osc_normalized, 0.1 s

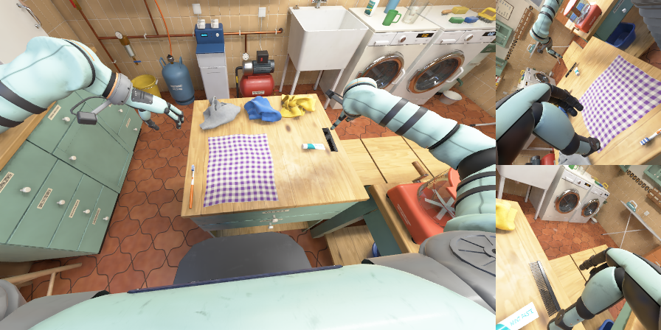R 530 -415 977, 13 6 -99, 44 -90 0, 58, tips 13 -9 104, 13 86 105, 5 37 63. L 451 180 1093, 15 2 -99, -9 100 1, 46, tips 13 -10 105, 18 -68 105, 3 -70 106. Base. Head -6 54. Camera 96 -8 1425, 53 -6 -85, -10 -100 1

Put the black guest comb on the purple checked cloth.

[0.019, -0.023, -0.048, 0.002, -0.002, -0.091, -0.27, 0.000, 0.036, 0.003, -0.006, -0.032, 0.004, 0.000, 0.000, 0.000, -0.036, -0.002, -0.095, -0.007, 0.035, -0.009, 0.02, 0.001, -0.044, -0.006, 0.000, 0.033, -0.006, 0.000, 0.022, -0.006, 0.000, 0.000, 0.000, 0.000, 0.000]
